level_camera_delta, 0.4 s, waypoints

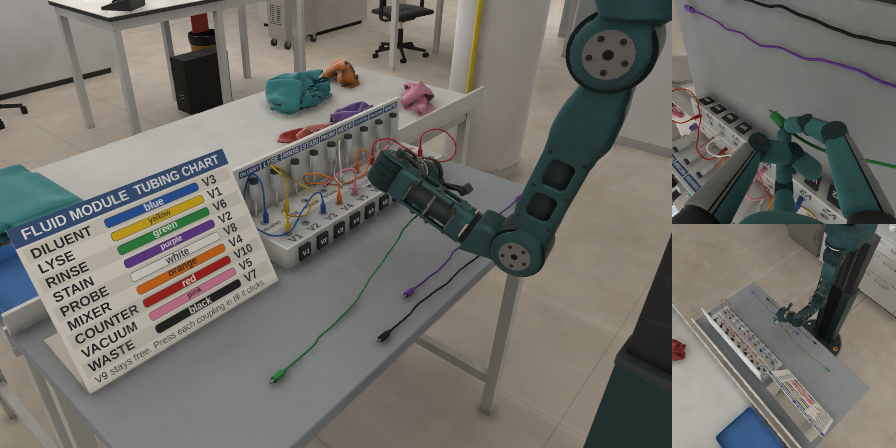R 193 634 1047, 19 86 47, -76 43 -49, 16, tips 0 30 106, 8 5 149, -9 5 149. Base. Camera 1625, 0 54 84, 100 0 0

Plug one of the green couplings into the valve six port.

R497462537504511534484t500500500i488493493m511494493 B500500500
